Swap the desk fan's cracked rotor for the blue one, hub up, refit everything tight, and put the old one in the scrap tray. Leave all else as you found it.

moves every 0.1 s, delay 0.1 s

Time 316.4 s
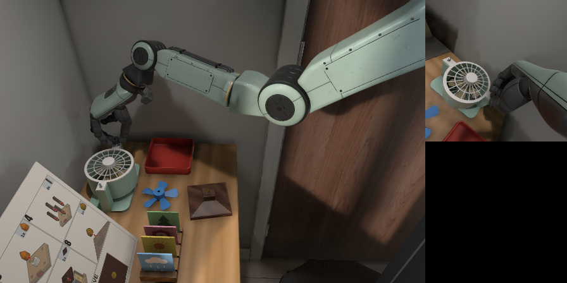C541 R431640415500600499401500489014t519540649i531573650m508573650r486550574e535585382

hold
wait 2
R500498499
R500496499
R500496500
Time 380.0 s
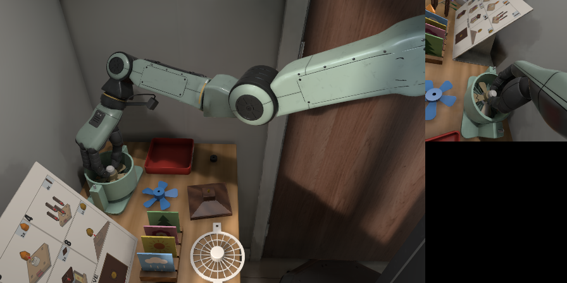C541 R429648396500600499438499421012t524540649i532576651m508566649r486552567e520587385

Rt500500499i500500499m500502500
Rt500500499i500501500
Rt500496500i500504500m500505500
Rt498493500i499506499m500512500r500498505
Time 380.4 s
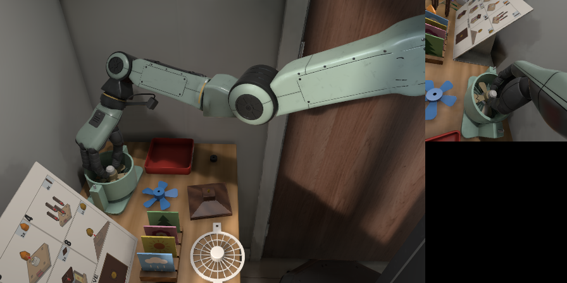C541 R429648396500600499439499421015t524538648i532577650m508568649r486552567e520587385

Rt497495500i499504499m500513500r500498506
Rt497498500i499500500m500507501r500499506
Ri499497500m500501501r500499507
Rr500499506
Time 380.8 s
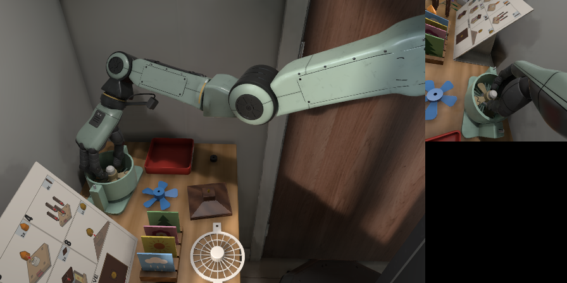C541 R429648396501600499439499421028t521533648i531581650m508580649r487550573e520587385

Rt499501500i500498500r500499505
hold
hold
R500500499500507500500
R501500499500515500500
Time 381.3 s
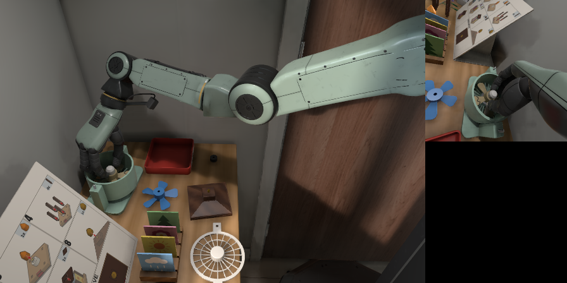C541 R429648396500600499439499421026t520534648i531578650m508579650r487548579e520586385

R502500498500521500500
R502499498500525500500
R502500497500526500500
R501500497500527500500
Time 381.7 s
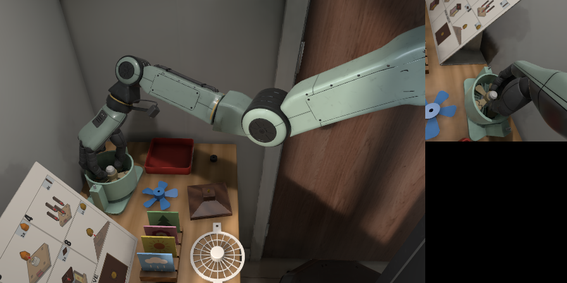C541 R430648395501600499418500443025t520534648i531578650m508579650r487548579e528599380

R501500498500524500500
R500499499501520499500
R500499500501512499500
R500500500
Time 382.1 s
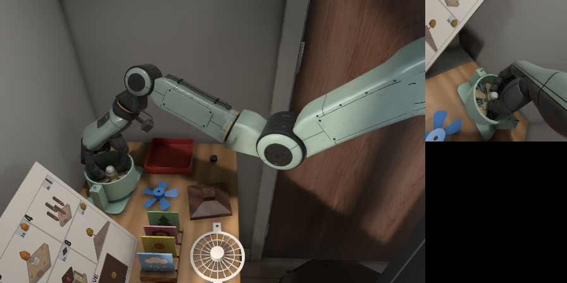C541 R430647394501600499403500477025t520534648i531578650m508579650r487548579e535608374

hold
hold
hold
hold
hold
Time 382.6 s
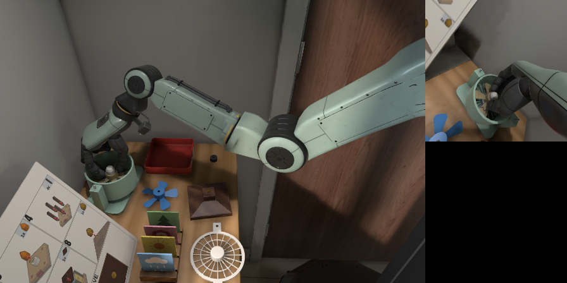C541 R430647394501600499402501480025t520534648i531578650m508579650r487548579e535609373

R500501500
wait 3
Rt500501500i500498500m500498500
Rt500503500i500496500m500495500
Ri500496500
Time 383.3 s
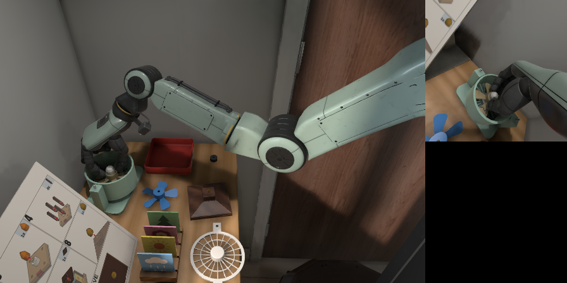C541 R430648394501600499402501480024t520534648i531577650m508578650r487548579e535609373

Rt500503500i500495500m500495500
Rt500503500i500495500m500495500
Ri500495500m500495500
Rt500508498i499496499m500496498r500500499
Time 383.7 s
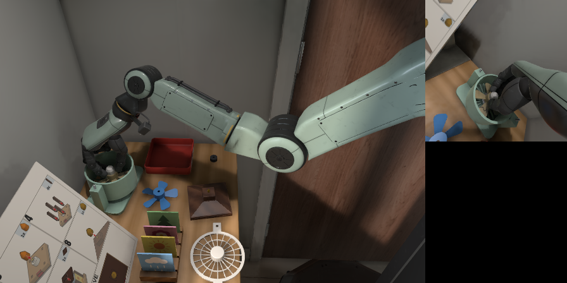C541 R430648394501600499402501480016t520537648i531572650m508573650r487548579e535609373

R500501500t502521493i498491496m499490495r500500497
Rt503532487i497485494m499485492r500500496
Rt504532487m499484492
Rt503532487i497485494m500483492r500500497
